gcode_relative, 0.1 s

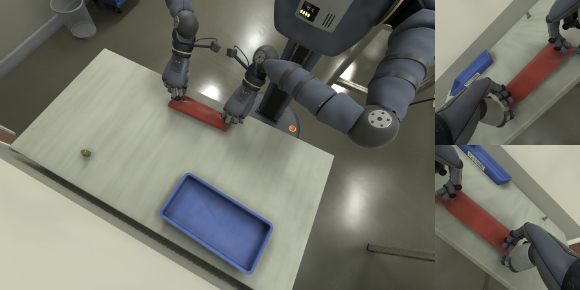R 437 -274 896, 4 1 -100, 98 21 4, 12, tips 14 33 124, 23 59 125, 6 60 125, -10 40 66, -21 39 59. L 417 -80 895, 4 0 -100, -100 7 -4, 11, tips 15 -34 124, 24 -61 125, 6 -60 125, -10 -40 66, -21 -39 59. Camera 756 48 1536, -33 -16 -93, -54 84 5

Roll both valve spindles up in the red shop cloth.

T1 G91 G1 X1.1 Y-0.3 Z-0.1 A0.0 B0.0 C0.0 S2.9
T1 M100 (thumb) 0.9 1.2 0.0
T1 M100 (index) 0.0 -1.5 0.0
T1 M100 (middle) 0.0 -1.3 0.0
T2 G91 G1 X2.0 Y0.2 Z-0.1 A0.0 B0.0 C0.0 S3.8
T2 M100 (thumb) 0.0 -1.6 0.0
T2 M100 (index) -0.1 1.1 0.0
T2 M100 (middle) 0.0 1.5 0.0
